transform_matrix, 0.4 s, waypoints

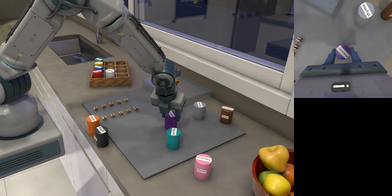R 545 -216 62, 36 22 -91, 52 -85 0, 46. Base. Camera 12 -847 563, 49 74 -46, 83 -56 0
matrix: 0.771 0.523 0.362 0.545 0.475 -0.852 0.220 -0.216 0.424 0.002 -0.906 0.062; gripper: 0.046
base: 0.000 0.000 0.000

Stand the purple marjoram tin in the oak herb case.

matrix: 0.771 0.523 0.362 0.545 0.475 -0.852 0.220 -0.216 0.424 0.003 -0.906 0.078; gripper: 0.035
